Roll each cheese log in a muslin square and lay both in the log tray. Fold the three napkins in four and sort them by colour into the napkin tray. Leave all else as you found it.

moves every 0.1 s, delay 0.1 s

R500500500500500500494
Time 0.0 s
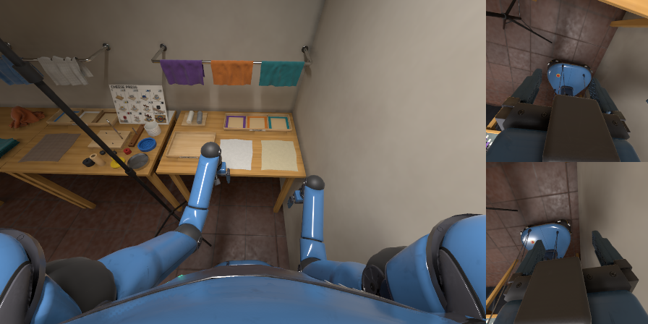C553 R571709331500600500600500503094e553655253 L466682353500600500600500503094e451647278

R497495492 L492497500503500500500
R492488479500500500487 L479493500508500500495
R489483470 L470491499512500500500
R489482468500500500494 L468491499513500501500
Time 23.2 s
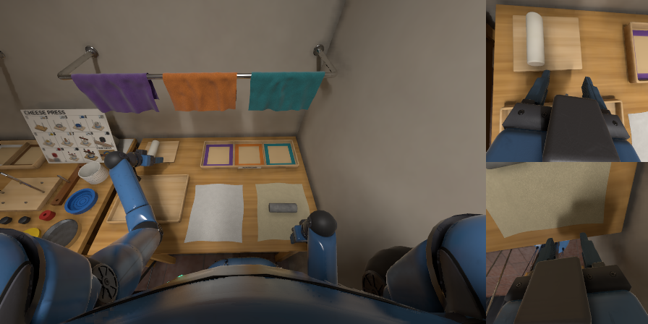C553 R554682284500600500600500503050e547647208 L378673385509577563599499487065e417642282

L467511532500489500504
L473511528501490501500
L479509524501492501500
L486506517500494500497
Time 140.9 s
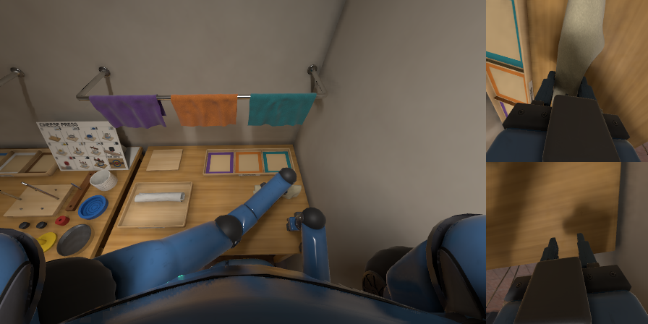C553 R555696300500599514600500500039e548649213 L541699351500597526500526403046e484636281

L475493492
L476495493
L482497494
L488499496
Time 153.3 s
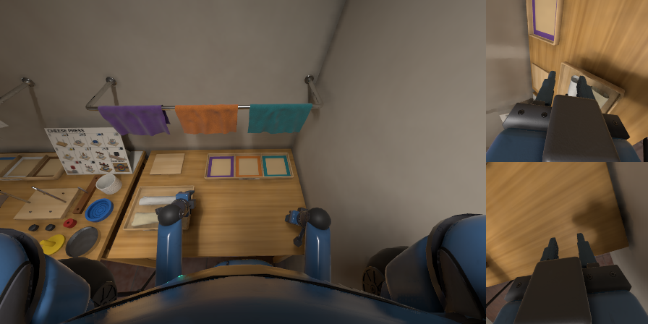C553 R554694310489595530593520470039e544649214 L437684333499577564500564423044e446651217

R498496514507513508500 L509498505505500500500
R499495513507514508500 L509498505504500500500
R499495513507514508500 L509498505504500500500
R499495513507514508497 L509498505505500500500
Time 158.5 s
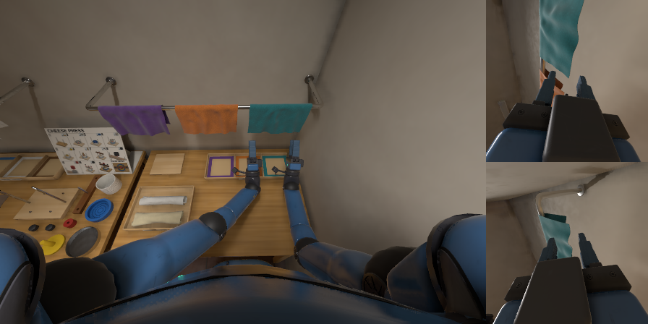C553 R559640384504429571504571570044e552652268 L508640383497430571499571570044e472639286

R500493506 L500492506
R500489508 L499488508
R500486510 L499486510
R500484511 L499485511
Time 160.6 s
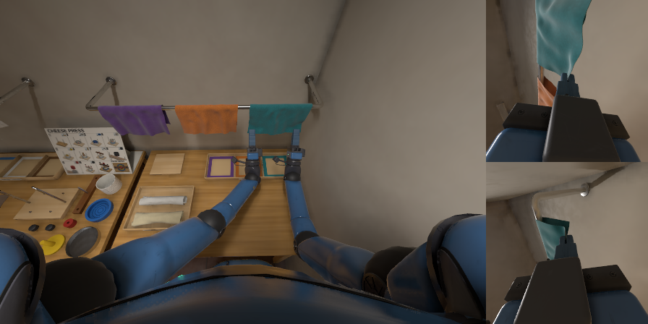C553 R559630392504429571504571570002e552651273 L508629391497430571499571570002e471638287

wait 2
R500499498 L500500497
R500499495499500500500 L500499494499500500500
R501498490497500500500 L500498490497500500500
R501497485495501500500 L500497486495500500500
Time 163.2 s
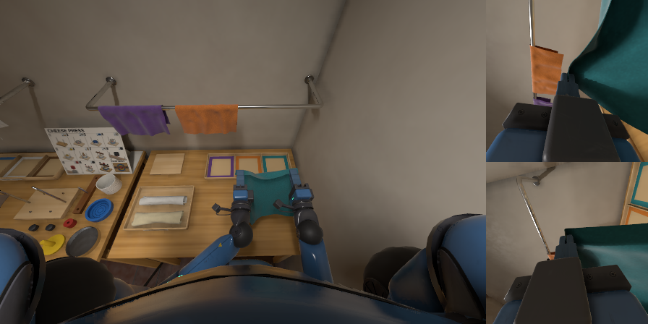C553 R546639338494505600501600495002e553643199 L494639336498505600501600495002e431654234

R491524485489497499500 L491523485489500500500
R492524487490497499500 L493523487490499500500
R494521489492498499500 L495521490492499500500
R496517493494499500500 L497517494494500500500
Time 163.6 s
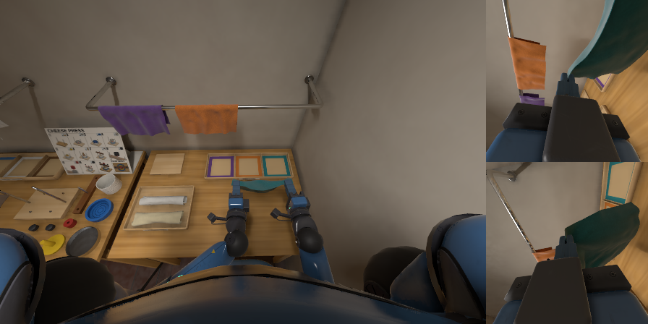C553 R543648332491520598503598481002e556640195 L490648331497520598501598480002e426653231

R497513496495499500500 L498512497495500500500
R498508498497499500500 L498507498497500500500
hold
L500501499
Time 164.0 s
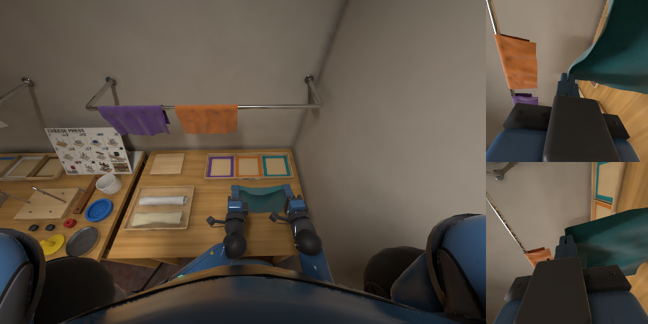C553 R542652330490524596503597476002e557639194 L490652329498524597501597476002e424652230

hold
hold
hold
hold
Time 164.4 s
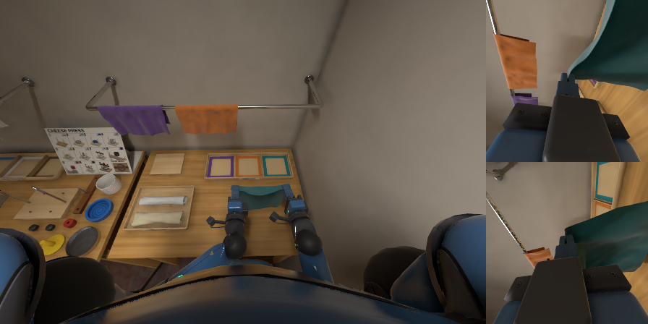C553 R542652330490524596503597476002e557639194 L490652329498524597501597476002e424652231

hold
hold
hold
hold
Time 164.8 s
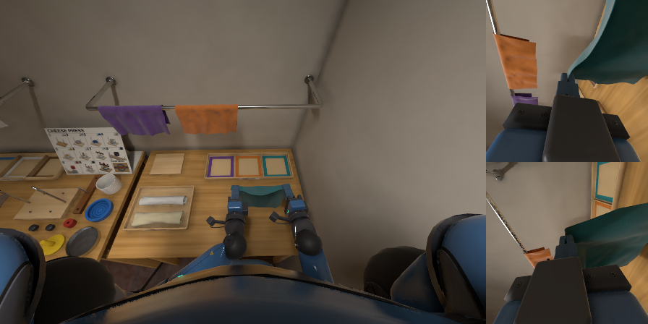C553 R542652330490524597503597476002e557639194 L490652329498524597501597476002e424652231

hold
hold
R501502500499500500500 L500502500499500500500
R501505500498500500500 L500505501498500500500
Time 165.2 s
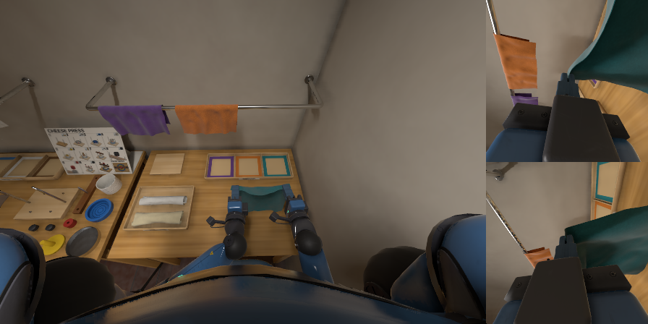C553 R542653330490525596503597476002e557639194 L490653329498525597501597475002e424652231

R500510501497500500500 L500510502497500500500
R500514503496500499500 L500514503496500500500
R500518507495500499500 L501519506495500499500
R500521510493501499500 L501521509493500499500
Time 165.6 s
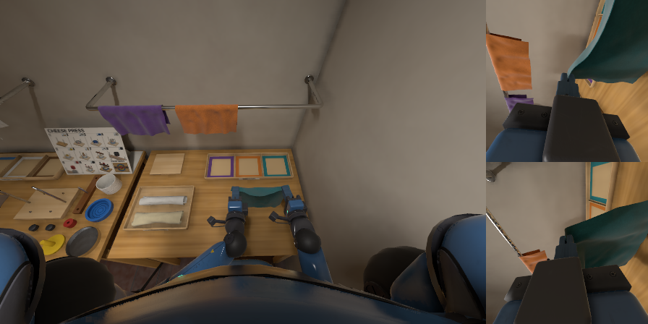C553 R542659332490530595504595470002e556641197 L490659331498530595501595470002e426653231

R500519515493501499500 L500519514493500500500
R500517518493500500500 L499517518493500500500
R500516519493500500500 L499516520493500500500
R500515519494501499500 L499514520494500500500
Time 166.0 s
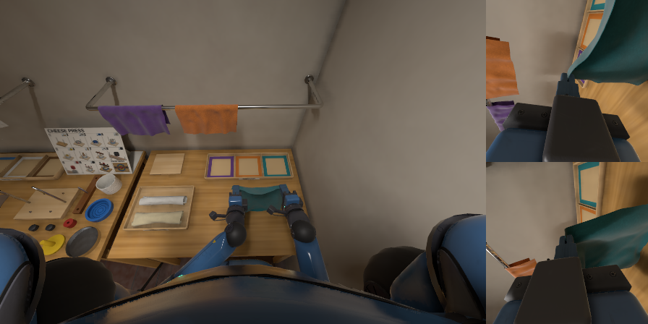C553 R542667339491540591504592461002e555646206 L490667338498540592501592460002e431654232

R500515519494501499500 L500515519494500500500
R500516518493500499500 L500516518494500500500
R500517517493500500500 L499516517493500500500
R499517517494500500500 L499516517493500500500
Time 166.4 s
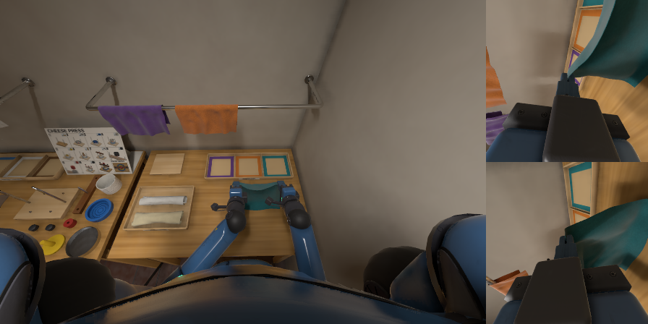C553 R542674348492548587505588452002e553650217 L489674347498548587501588452002e437655236

R499517517494501499500 L500517517494500500500
R500517517494501499500 L500518517494500499500
R500517517494500500500 L499517516494500499500
R500516516494500500500 L499516515494501500500
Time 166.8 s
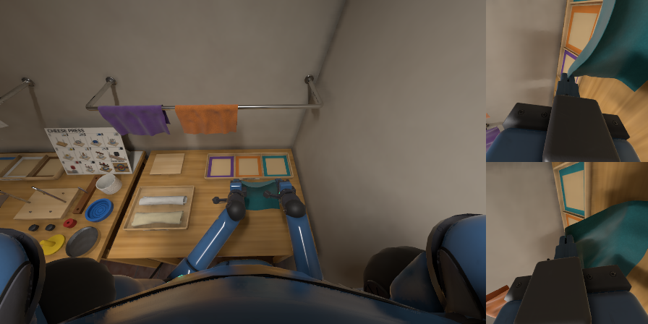C553 R542682355493556583505583444002e552653227 L489681354498556583502583444002e443655242

R500514513494500499500 L500515513495501500500
R500512510495500499500 L501512510496500500500
R500507507 L500507507497500500500
R500504504499500500500 L500504504498500500500
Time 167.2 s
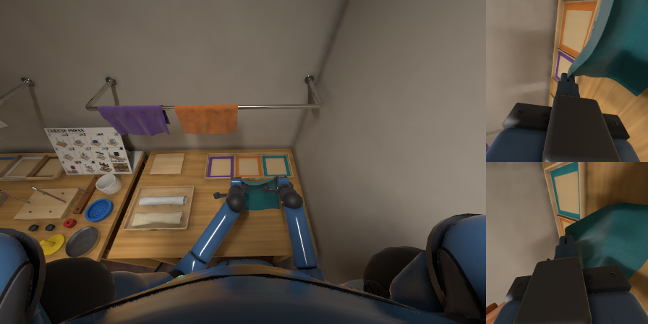C553 R542687360493561579506579439002e552654234 L489687359498561579501579439002e446655246

L500502501
hold
hold
hold
R500502498499501500500 L500501498
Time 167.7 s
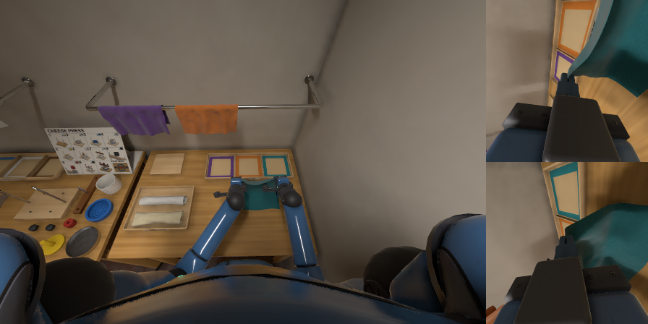C553 R542687361493561579506579439002e552654235 L489687360498562579501579438002e446655247

R500504496 L500503496499500500500
R501506493499501500500 L500506493
R502509490499502500500 L500510490498500500500
R503513486498502500500 L500513486498500500500
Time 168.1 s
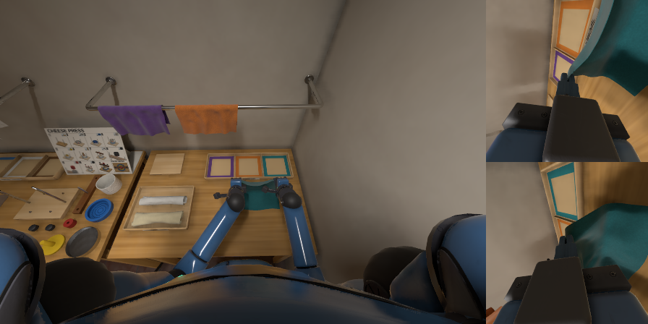C553 R542690358495562578505578438002e552654232 L489689357498563578501578437002e445655245

R503515484497502500500 L500515485498500500500
R503516484497503500500 L499516485497500500500
R502516484498503500500 L499516484497500500500
R502516483498502500500 L500516483498500500500
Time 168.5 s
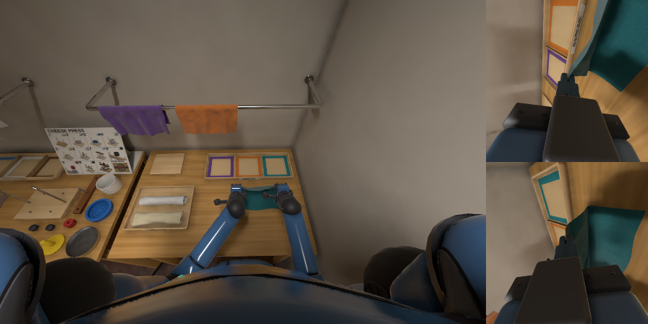C553 R543696352498565576502576435002e553653227 L489696351498565576501576435002e442655241

R501515483498501500500 L501516483498500500500
R500515482498500500500 L501515483498500500500
R500515482498500500500 L501515484498500500500
R500516482498501500500 L500516484498500500500
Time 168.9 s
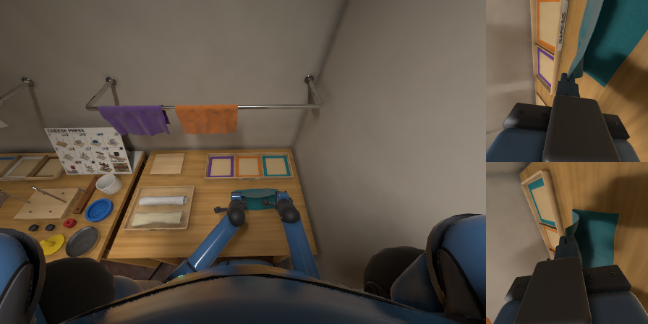C553 R544703344499567574501574433002e554652221 L489703343498567574501574433002e440655238

R500517484498501500500 L500517485498500499500
R500518487498500500500 L501519488498500499500
R500520491498500500500 L501520490498500500500
R501519494498500500500 L500518493498500500500
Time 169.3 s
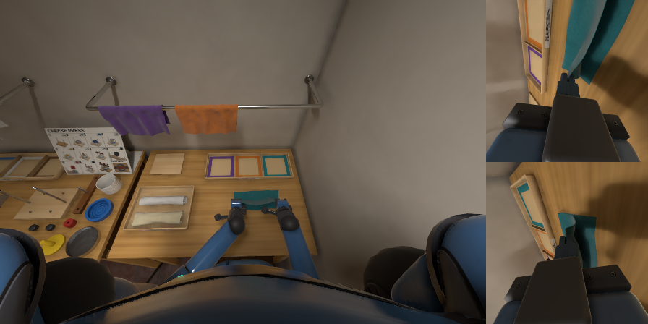C553 R544711338499569572501572431002e555651219 L490711338498569572502572431002e438655237

R501516496 L500515496498500500500
R500510498499500500500 L500511498
R500506499 L500506499
L500502500
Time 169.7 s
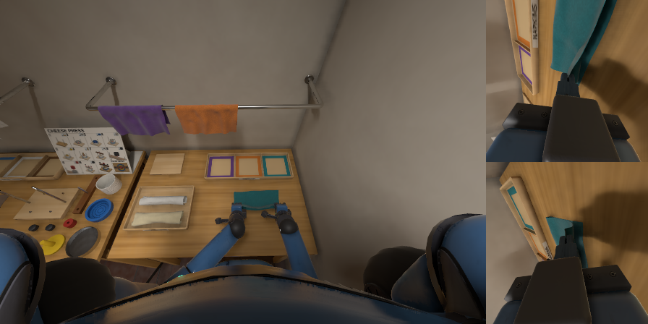C553 R544717336499570571501571430002e555651219 L490717336498571571502571429002e438655237

hold
hold
hold
R500503501 L500503501
R500506502 L500506502
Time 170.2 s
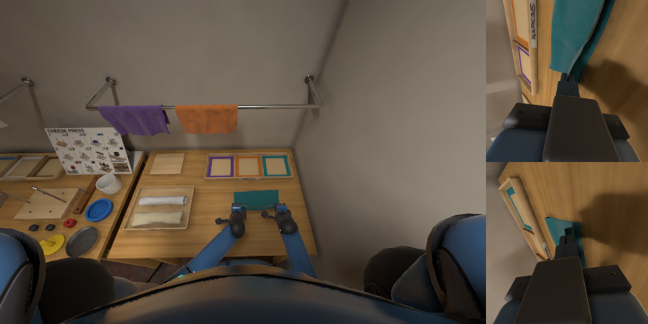C553 R544718336499571571501571429002e554651219 L490717336498571571502571429002e439655237

R500508502 L500508502
R500510501 L500509502
R500509501 L500509501
R500507502500500500514 L499507501499500500514
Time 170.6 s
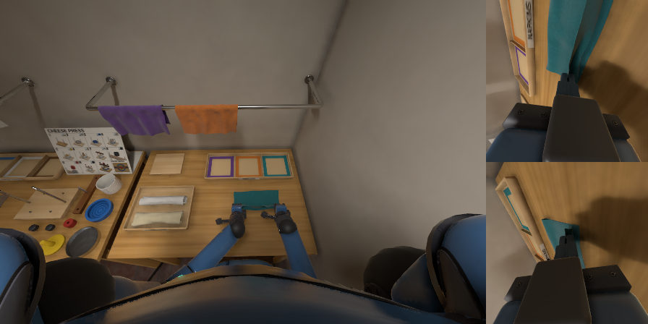C553 R544722337499571571501571429002e554652221 L490721337498571571502571429002e440655239

R499501503 L499502503
R499497504 L500497505
R500496504
L500498501
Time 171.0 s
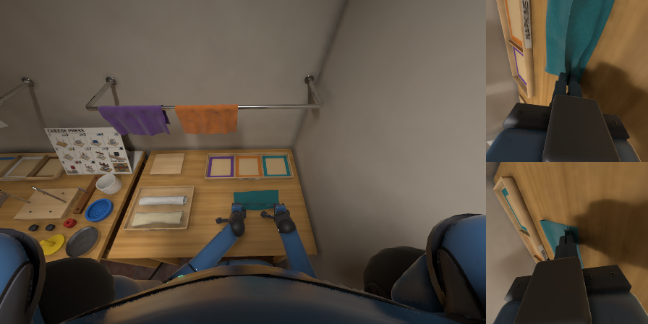C553 R544722338499570571501571430014e554652223 L489722338498571570502570429016e441655240

R500500500
hold
hold
hold
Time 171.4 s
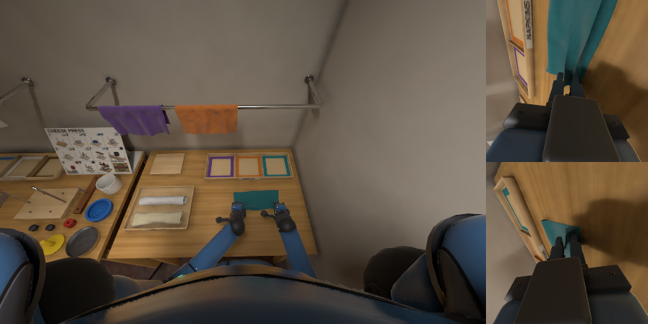C553 R544722339499570571501571430016e554652223 L489721338498571570502570429016e441655239

R500498497 L501499497
R500496494500500500505 L501497494500500500505
R500493489 L501493490
R500489486499500499504 L500489486500500500504
R500485488498496497500 L499485488501500500500
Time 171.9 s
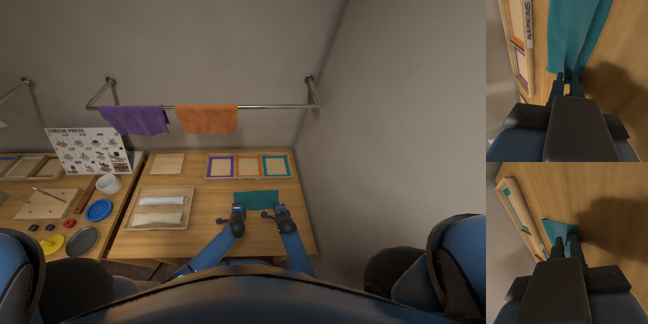C553 R544720335499571571501571429021e555651218 L490719335498571570502570429019e438655237

R498482494497490496500 L498482493
R497481499495487494500 L496480497501500500500
R496481501494486493504 L493480499501500500503
R495482502494485493500 L491481500
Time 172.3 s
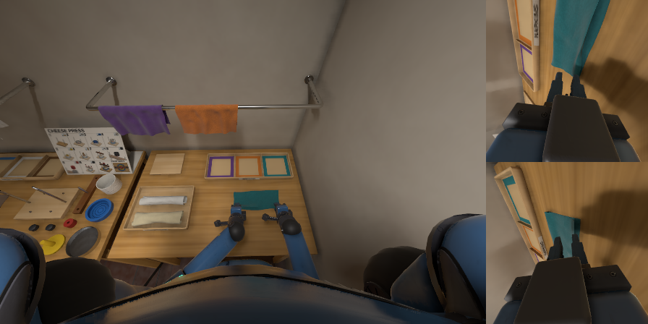C553 R543713333495574567514567427021e554650216 L489712332499570571502571430020e435654235

R495483502494485493507 L491481500501500500506
R495488501494485493500 L490483499
R495493501494485493504 L490486499501500500504
R495497502495485494500 L489488500
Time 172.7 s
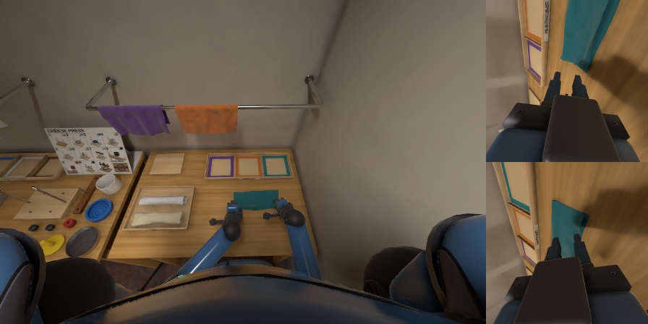C553 R541706333489582557541556428030e553652221 L484703332499570572502572430028e432654230

R495500502494485493500 L488490500501500500500
R495501502494485493500 L488491500502500500500
R494501503494485493505 L487491500501500500504
R493501503494486493500 L486491500501500500500
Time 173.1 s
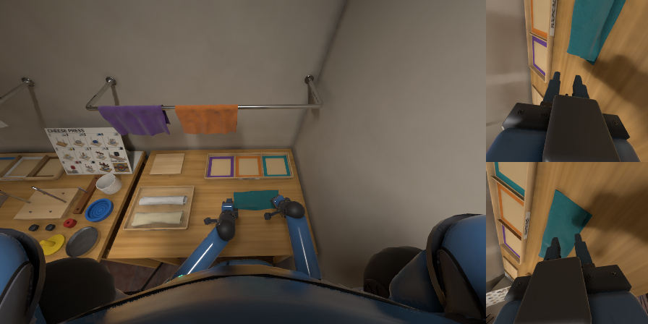C553 R538705334486587547562545435035e552653228 L479699332499568573502573432032e430653225

R493501503494486493500 L485492500
R493501503494485493500 L483493500501500500500
R492501504494485493505 L482493500501500500505
R491501504494485493500 L482493500501499501500
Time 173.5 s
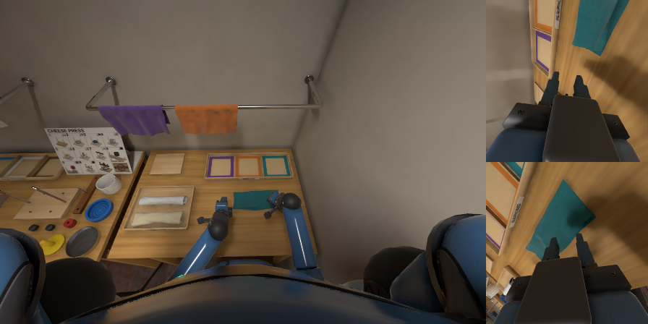C553 R535706336486592535579532448040e552655236 L472696332499568574502574432037e429651220

R491501504494485493500 L481493501
R491501504495485493500 L480494501501500500500
R491501505495485493505 L478494500502500500504
R490501505494486493500 L478494501
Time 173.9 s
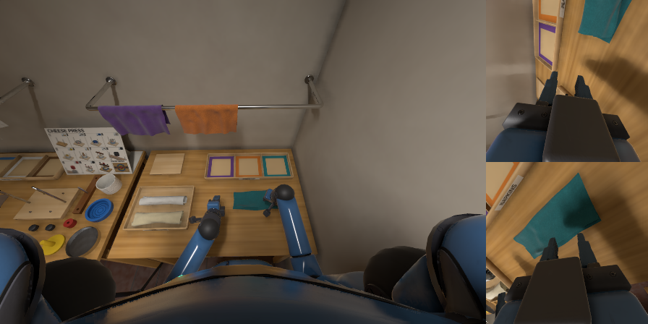C553 R531707338490596525592519466045e551655245 L463693332498566575502575434041e431650215

R489500505494486493500 L477496501501500500500
R489501506494485494500 L476497502
R490501506494486494504 L476497502501500500503
R491501505495488494500 L479498501
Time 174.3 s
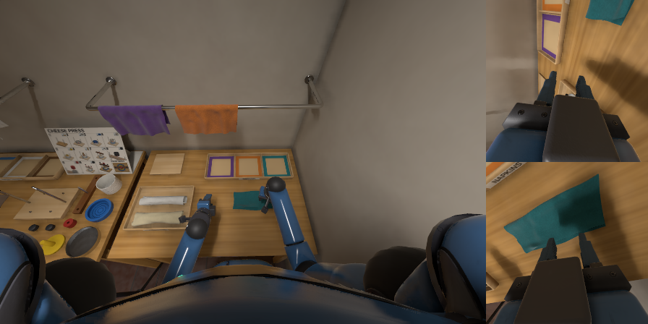C553 R526707340495599514599507486049e548655255 L453691333499565576502576435044e436649210

R493500504496490495500 L483499500
R495500503498493497500 L488499501
R497500502499496498500 L493500501
L497500500
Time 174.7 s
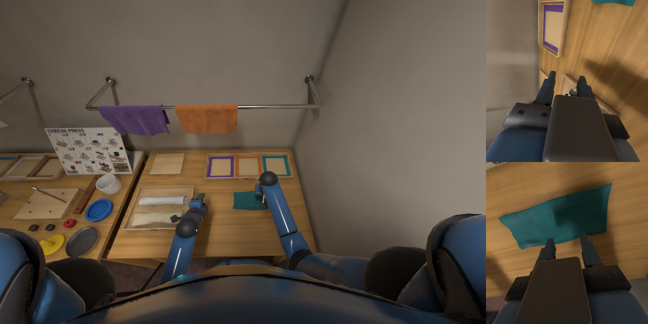C553 R523708342500600509600500499049e546654260 L446691333499565576502576435043e440649209

hold
R500500500
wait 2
R499500500500501500500
R498500500500503501500
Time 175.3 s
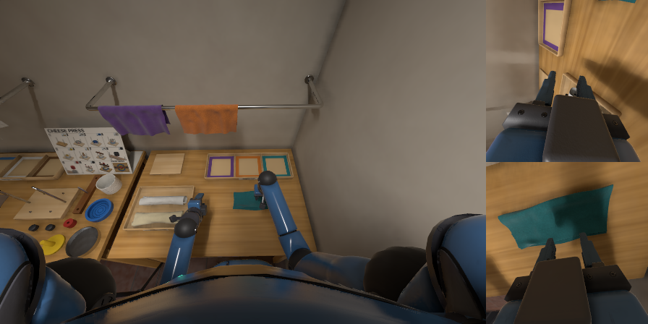C553 R523708342501600509600499499049e546654260 L446691333499565576502576435043e440649209

R496501500500507501500 L500500500501500500500
R494501500499510500500
R493502500499513500500
R492503500500516501500
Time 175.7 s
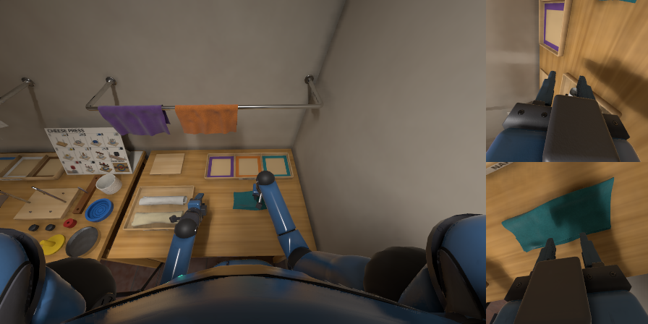C553 R521708342501600508599500485049e545654261 L446691333499564577502577436043e440648208

R491504500500518501500
R491504500499518501500
R492504499499517501500
R493504499499517501500
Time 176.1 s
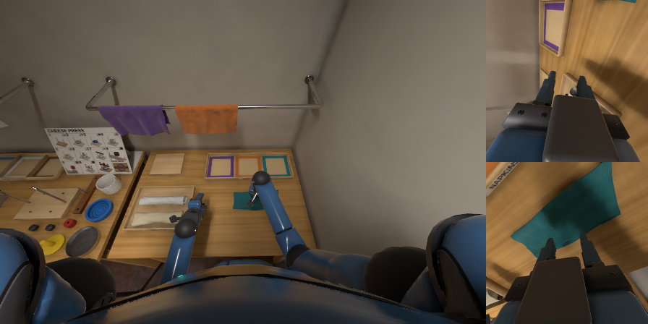C553 R517710342502600506591501459049e544653263 L446691333499564577502577436043e440648208

R493504500500518501500
R493505500500518501500
R493505499499517501500
R494505499499517501500
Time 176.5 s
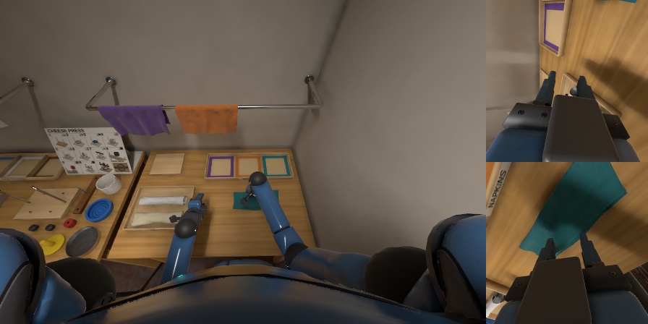C553 R514713342502600505577502436049e543653264 L446691333499564577502577436043e440648208

R494505500500517501500
R495506500500518501500
R495506499499518501500
R495505499499517501503
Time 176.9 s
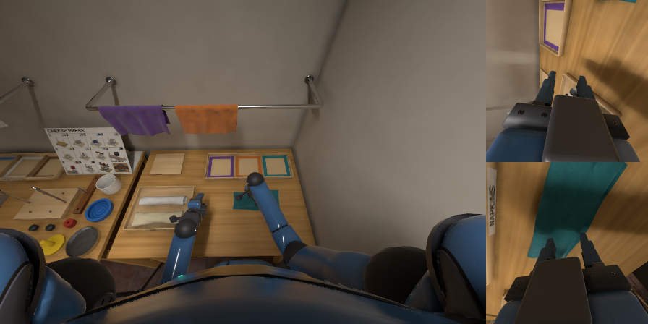C553 R512715342502600503556502417049e542652266 L446691333499564577502577436043e440648208

R496505500500517501500
R496506500500518501500
R496507499499518501496
R497507499499517501500
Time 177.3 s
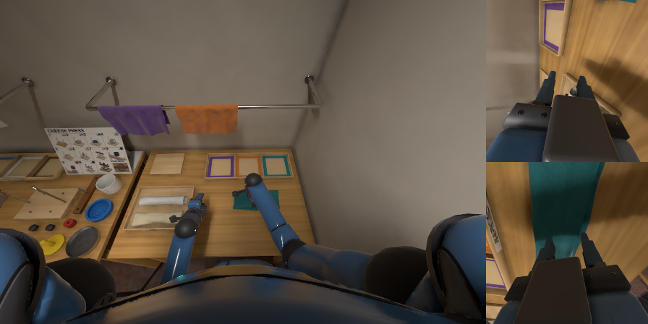C553 R510718341501600502532502405052e541652267 L446691333499564577502577436043e440648208

R498507499500517501500
R498506500500516501506
R498506499500514501500
R498505500500512501500
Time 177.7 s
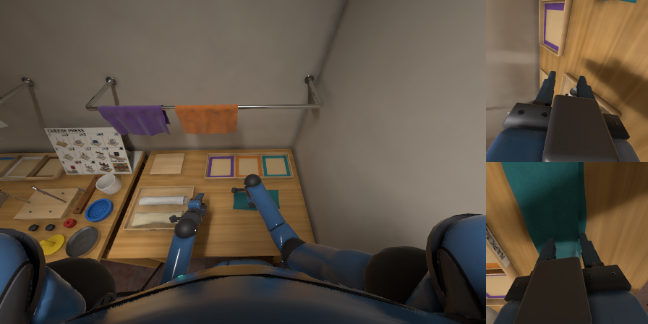C553 R509721341500600501508501400048e541652268 L446691333499564577502577436043e440648208

R499504500500508501500
R499503500500504500500
R500506499499502500500
R500508500
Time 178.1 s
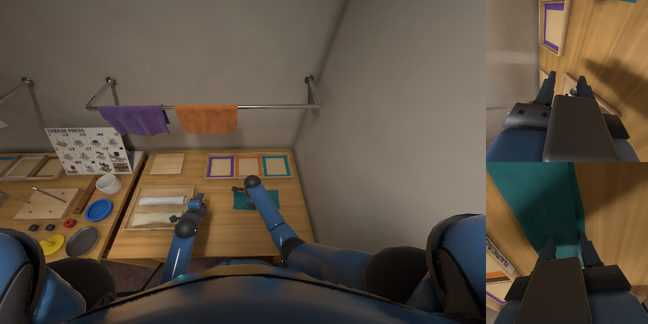C553 R509723341500600501500501400048e541652268 L446691333499564577502577436043e440648208

R500509500
R500509500
hold
R501502500501500500497
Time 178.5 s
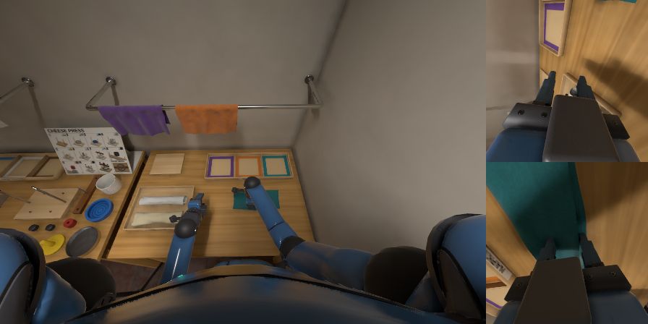C553 R509726341500600501500501400048e540651269 L446691333499564577502577436043e440648209

R501502500501500500490
R500502500500500500497
hold
hold
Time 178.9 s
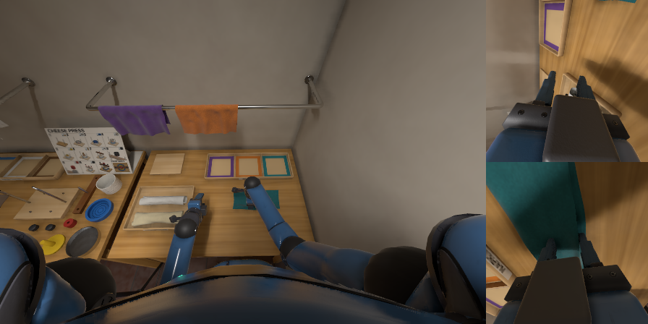C553 R509726342500600501500501400045e540651269 L446691333499564577502577436043e440648209

R501502499500500500503
hold
hold
R501502499500500500507
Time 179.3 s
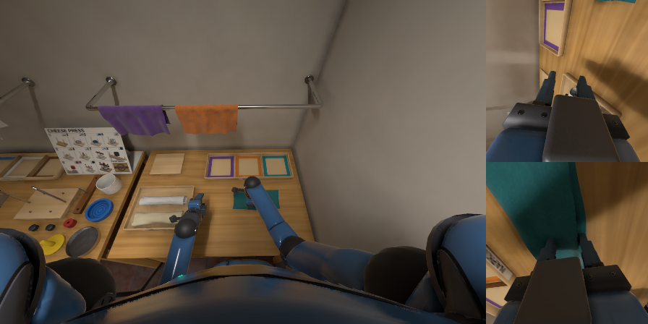C553 R509726341500600501500501400048e540651269 L446691333499564577502577436043e440648209

R501502500
hold
hold
R501502501501500499508
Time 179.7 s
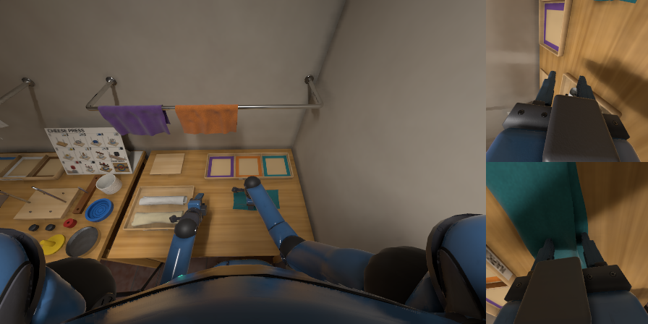C553 R509726342500600500500500400055e540651270 L446691333499564577502577436043e440648209

R501502502
R501502503500500500507
R501502504
R500502504500500500507
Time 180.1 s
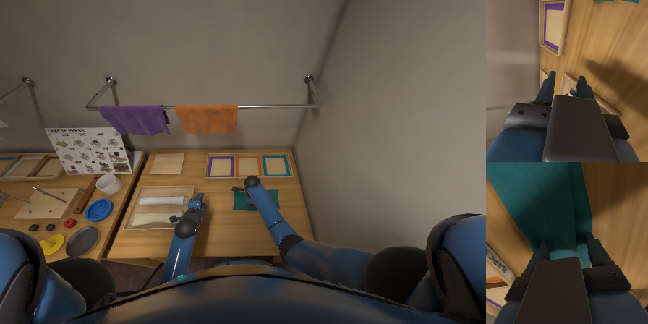C553 R509726343500600500499500400070e540651271 L446691333499564577502577436043e440648209

R500502505
R500502504501499500507
R501502504
R501502504500500500507
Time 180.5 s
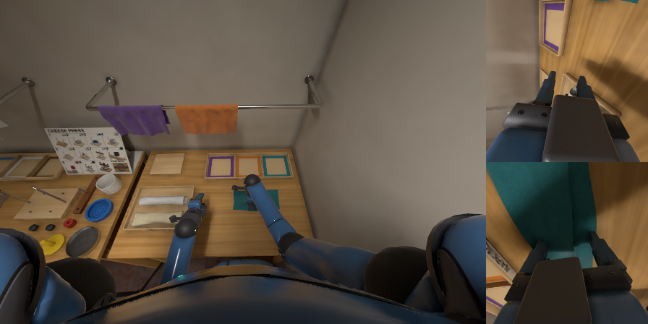C553 R509726345500600501500501400084e539650272 L446691333499564577502577436043e440648209

R501502504
R500502504
R500502504
R501502503
